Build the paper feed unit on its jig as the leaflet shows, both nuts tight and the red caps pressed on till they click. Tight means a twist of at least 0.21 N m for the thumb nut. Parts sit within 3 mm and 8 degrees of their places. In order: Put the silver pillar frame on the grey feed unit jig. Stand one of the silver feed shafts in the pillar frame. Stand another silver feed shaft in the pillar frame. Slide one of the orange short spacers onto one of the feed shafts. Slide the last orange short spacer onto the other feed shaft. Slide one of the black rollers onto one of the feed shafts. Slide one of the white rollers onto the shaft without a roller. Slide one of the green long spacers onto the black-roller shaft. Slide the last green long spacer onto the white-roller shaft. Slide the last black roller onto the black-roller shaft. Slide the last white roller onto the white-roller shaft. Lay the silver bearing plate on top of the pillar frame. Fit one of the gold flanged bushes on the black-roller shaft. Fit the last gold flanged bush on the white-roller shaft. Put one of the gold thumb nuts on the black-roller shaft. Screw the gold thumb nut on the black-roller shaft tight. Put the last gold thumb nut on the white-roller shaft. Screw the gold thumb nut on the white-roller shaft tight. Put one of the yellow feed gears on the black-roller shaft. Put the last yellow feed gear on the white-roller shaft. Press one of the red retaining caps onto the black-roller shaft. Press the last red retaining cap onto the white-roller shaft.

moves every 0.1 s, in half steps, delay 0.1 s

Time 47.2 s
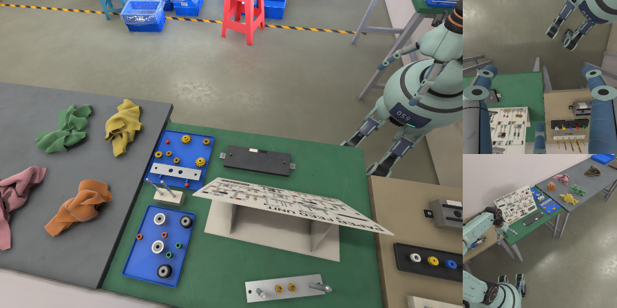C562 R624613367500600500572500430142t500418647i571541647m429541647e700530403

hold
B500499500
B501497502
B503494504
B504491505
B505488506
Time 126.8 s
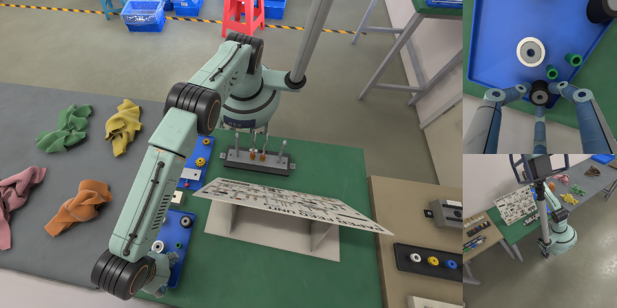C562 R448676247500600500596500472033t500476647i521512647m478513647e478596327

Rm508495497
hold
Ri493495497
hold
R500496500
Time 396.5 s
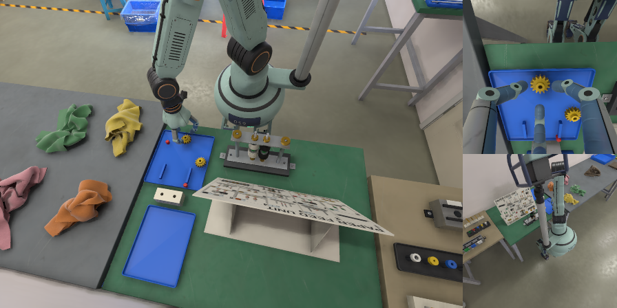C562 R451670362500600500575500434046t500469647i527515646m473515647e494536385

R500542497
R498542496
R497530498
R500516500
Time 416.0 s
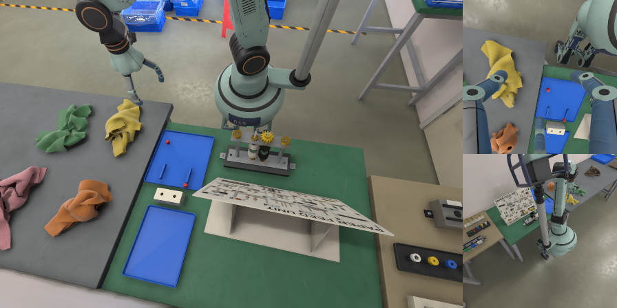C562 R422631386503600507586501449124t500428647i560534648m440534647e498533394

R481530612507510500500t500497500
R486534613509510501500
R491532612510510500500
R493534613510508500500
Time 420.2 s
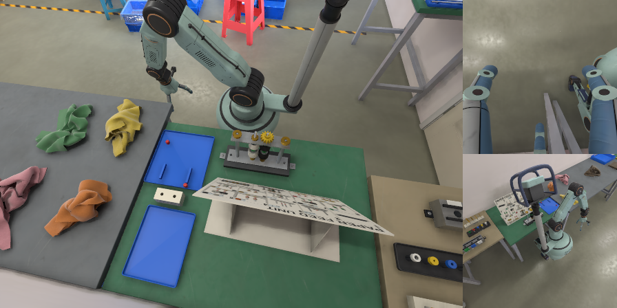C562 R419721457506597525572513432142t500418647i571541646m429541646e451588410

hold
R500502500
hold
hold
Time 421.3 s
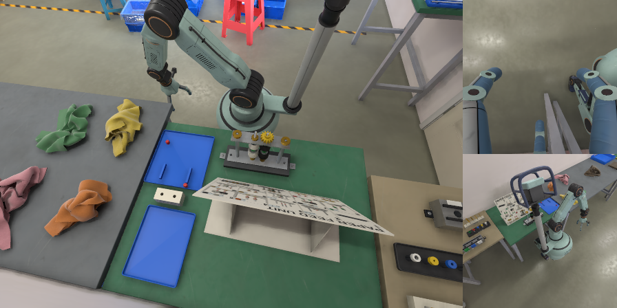C562 R419722457506597525572513432130t500425647i563536647m437536647e451589410

Rt500503500i496498500m504498500
Rt500503500i496498500m504498500
Rt500503500i496498500m504498500
Rt500504500i496498500m504498500
Ri496498500m504498500
Rt500504499i496497500m504497500
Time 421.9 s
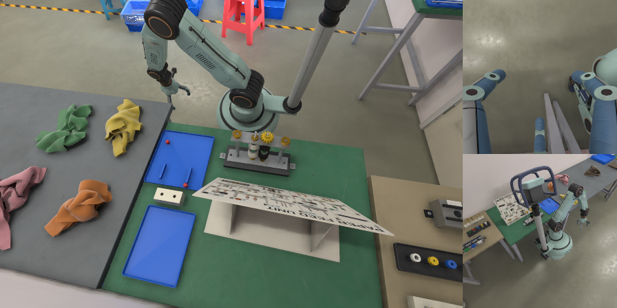C562 R419722457506597525572513432116t500432647i556533647m444532647e451589410

Rt500503499i496497500m504497500
Rt500504500i496497500m504497500
Rt500504500i496498500m505498500
Rt500504500i496498500m505498500
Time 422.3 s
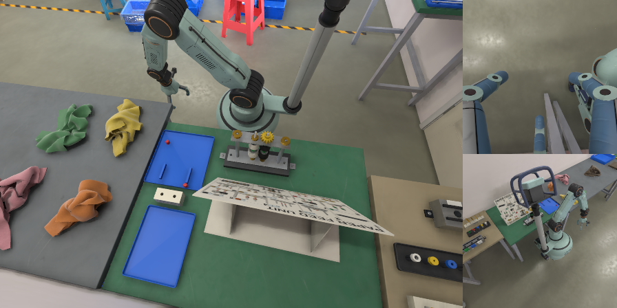C562 R419722457506597525572513432106t500436647i552530647m449529647e451589410

Rt500504500i496498500m505498500
Rt500504500i496498500m504497500
Rt500504500i496498500m504497500
Rt500504500i496498500m504497500
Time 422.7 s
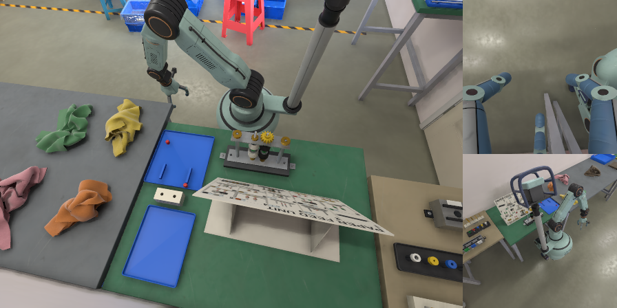C562 R419722457506597525572513432095t500441647i547527647m454527646e451589410

Rt500504500i496497500m505498500
Rt500504500i496497500m505498500
Rt500504500i496497500m504498500
Rt500504500i496498500m504497500
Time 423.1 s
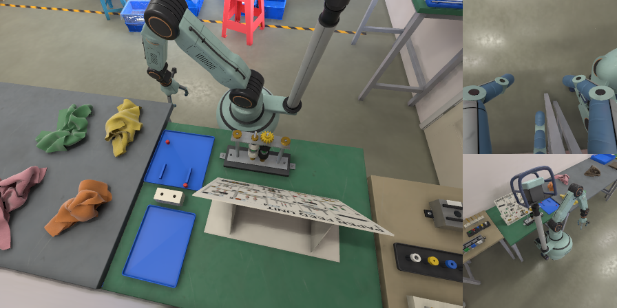C562 R419722457506597525572513432085t500446647i543524647m459524646e451589410

Rt500504500i495498500m504497500
Rt500505500i495498500m504497500
Rt500505500i496498500m504498500
Rt500505500i496497500m504498500
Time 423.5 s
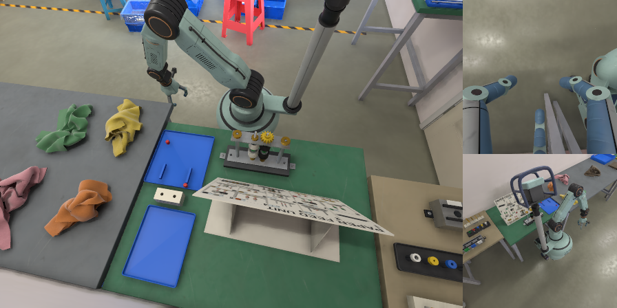C562 R419722457506597525572513432074t500451647i538522647m463521647e451589410

Rt500505500i496497500m504498500
Rt500505500i496497500m504498500
Rt500505500i495498500m504498500
Rt500505500i495498500m504497500
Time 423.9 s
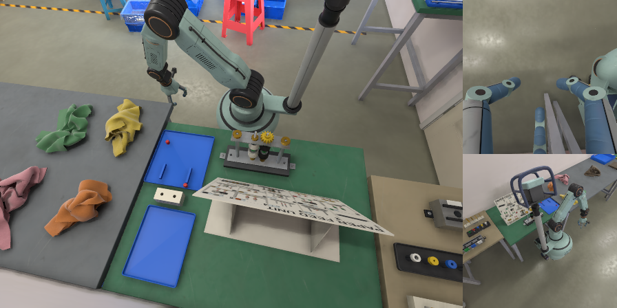C562 R419722457506597525572513432063t500457647i534519647m468519647e451589410

Rt500505500i495498500m504497500
Rt500505500i496497500m504497500
Rt500505500i496497500m504498500
Rt500505500i496497500m504498500
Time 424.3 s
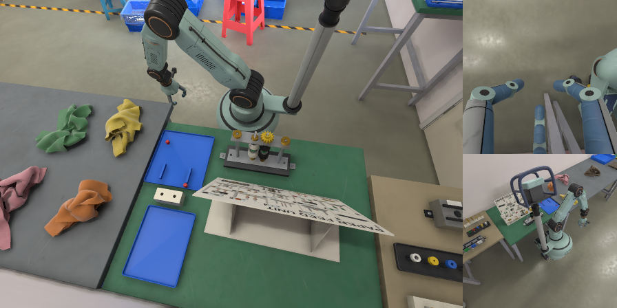C562 R419722457506597525572513432052t500463647i528516647m472516647e451589410

Rt500505500i496497500m504498500
Rt500505500i495498500m504498500
Rt500505500i495498500m504498500
Rt500505500i495498500m504498500
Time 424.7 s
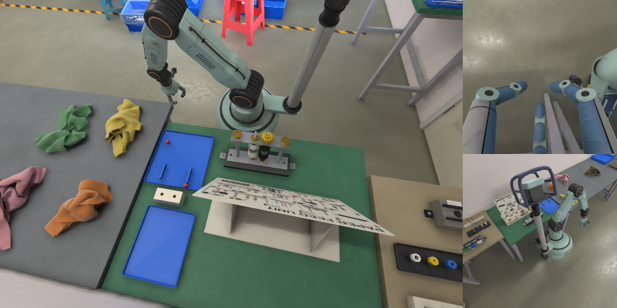C562 R419722457506597525572513432040t500469647i523514647m476513647e451589410

Rt500505500i496497500m504498500
Rt500505500i496497500m504498500
Rt500505500i496497500m504498500
Rt500505500i495497500m504497500
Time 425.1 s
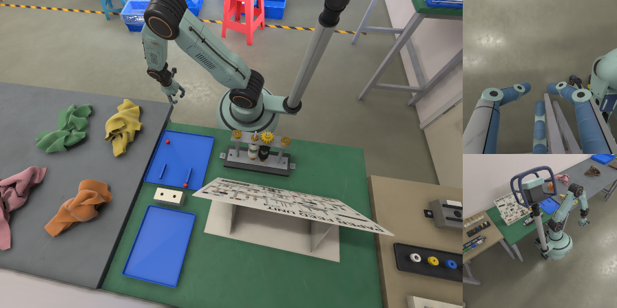C562 R419722457506597525572513432029t500475647i519511647m481511647e451589410

Rt500505500i495497500m504497500
Rt500505500i495497500m504497500
Rt500505500i495497500m505498500
Rt500505500i495497500m505498500
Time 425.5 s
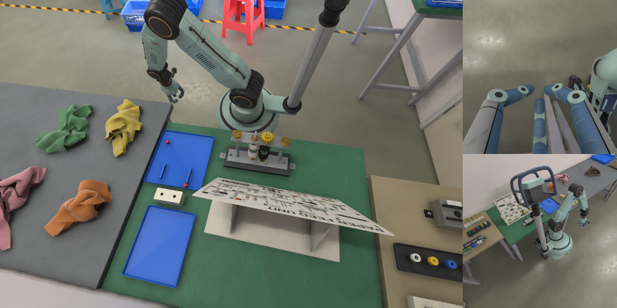C562 R419722457506597525572513432018t500481647i513507647m485508647e451589410

Rt500505500i495497500m505498500
Rt500505500i495497500m505497500
Rt500505500i495497500m505497500
Rt500505500i495497500m505497500
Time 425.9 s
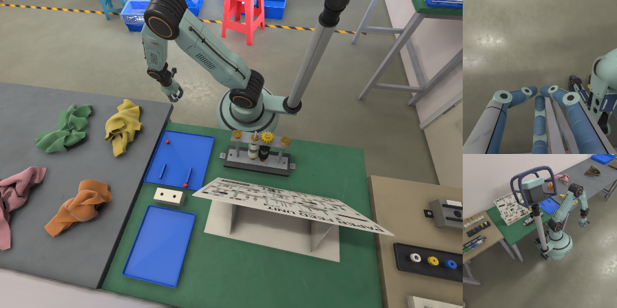C562 R419722457506597525572513432005t500487647i508504647m491506647e451589410

Rt500505500m505497499
Rt500505500i497499499
Ri497499498m503499498
Rt500509495i487493492m512493493 B495502500
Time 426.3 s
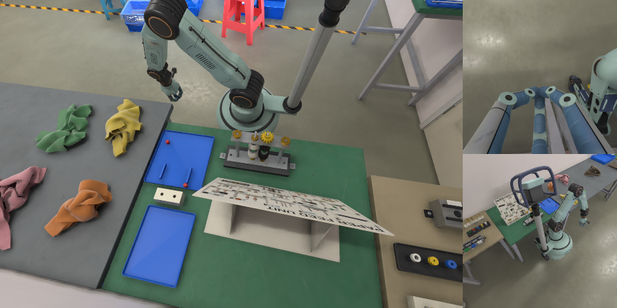C562 R419722457506597525572513432000t500491648i506503648m493504648e451589410

Rt500518488i476486481m524486482 B487504500
Rt500526481i466480469m534480470 B479507500
Rt500527480i465480466m534480467 B471510500
Rt500526481m534481468 B463513501
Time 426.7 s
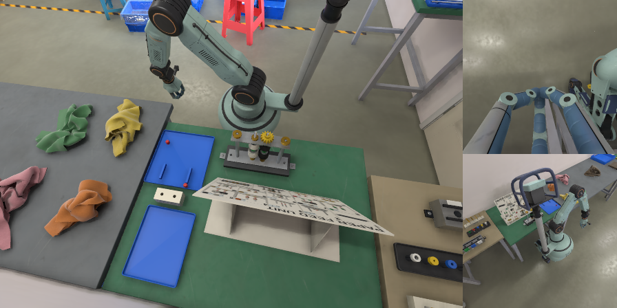C562 R421722461506597525572513432000t500494646i505503647m495503647e454589414

B456515501
B449517501
B445518500
B441519500
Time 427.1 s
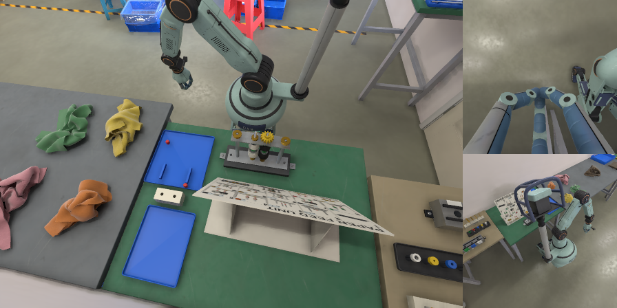C562 R432722481506597525572513432000t500494646i505503647m495503646e463589431

B438521501
B435522501
B434522501
B433522501
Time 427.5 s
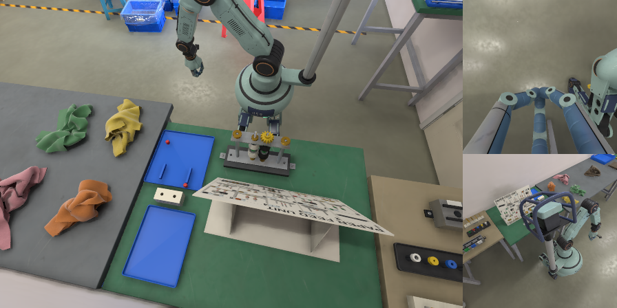C562 R446722507506597525572513432000t500494646i505503647m495503646e477589456

B436522501
B438521501
B440520501
B445518500
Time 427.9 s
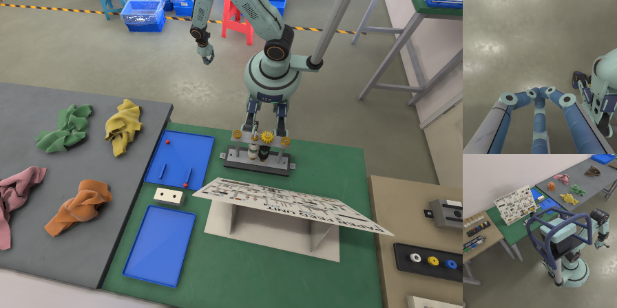C562 R460722533506597525573513433000t500494646i505503647m495503646e491589483

B450517500
B456515501
B463513501
B470510500
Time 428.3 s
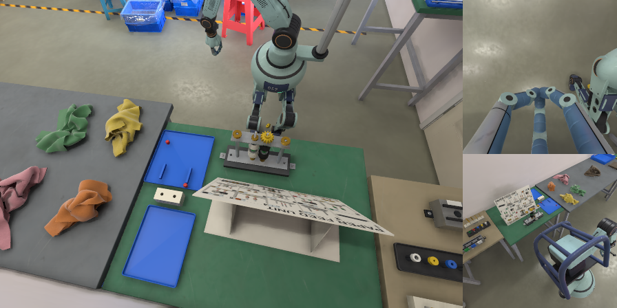C562 R470722552506597525573513433000t500494646i505503647m495503646e502589503

B478507500
B487504500
B495502500
hold
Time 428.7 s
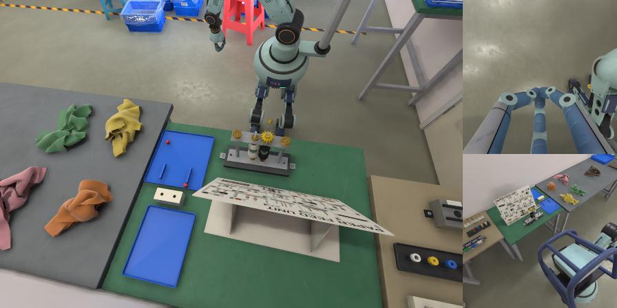C562 R474722560506597525573513433000t500494646i505503647m495503646e507589513

hold
hold
hold
R488492482500498500500t500525482i466481468m533481469
